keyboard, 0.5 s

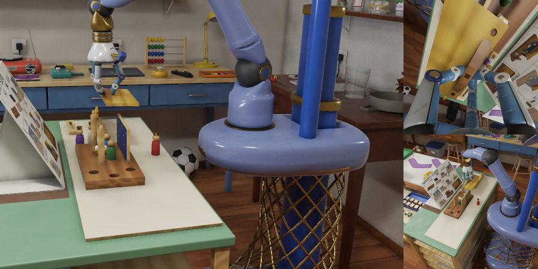R -280 332 1504, 2 100 1, -95 3 -30, 11, tips 0 -20 146, 6 8 142, -6 8 142. Base. Camera 521, 1 29 96, 100 -4 0

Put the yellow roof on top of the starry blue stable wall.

> a2 r16 s107 q1 l1 x11 index 1 0 0
